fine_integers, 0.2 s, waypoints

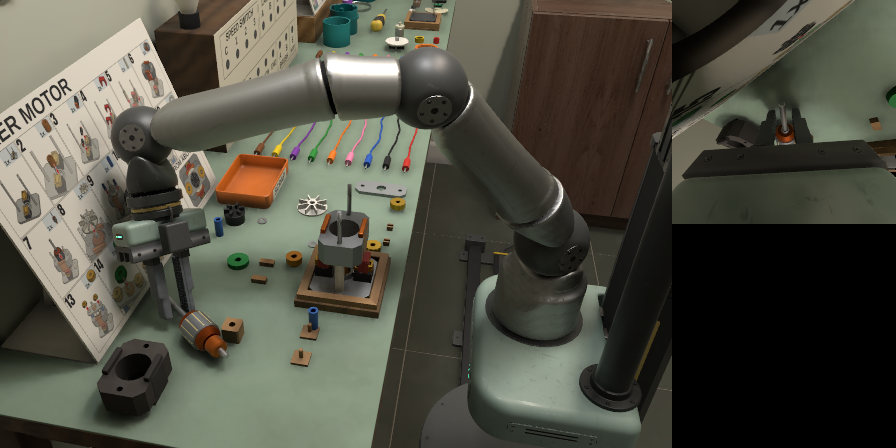R 544 309 21, -23 40 -89, -57 -79 -21, 22. Camera 210 873 597, 17 -80 -58, -98 -20 0
54431,30922,2095,-26546,7865,4959,2224

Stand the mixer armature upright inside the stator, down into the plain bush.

54222,30842,5958,-26497,7963,4872,24
